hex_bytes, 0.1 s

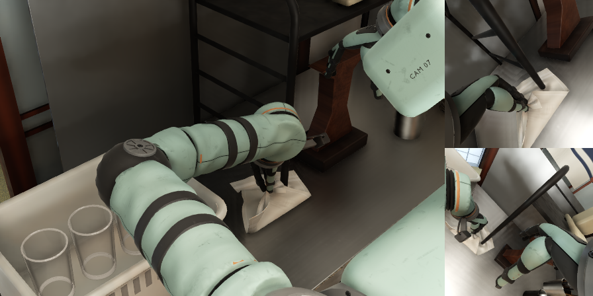R 214 492 857, 0 100 0, -67 0 74, 81, tips 13 -10 103, 18 89 104, 3 90 105. L 79 697 840, 16 99 -1, 44 -8 -89, 0, tips 12 -33 106, 18 -42 105, 4 -41 106. Camera 1604, 0 59 81, 100 1 0

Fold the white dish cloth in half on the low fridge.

8008008008008008000008008008008008008008008008007F278B81A80C8307D3FFF800800800800800800800800800
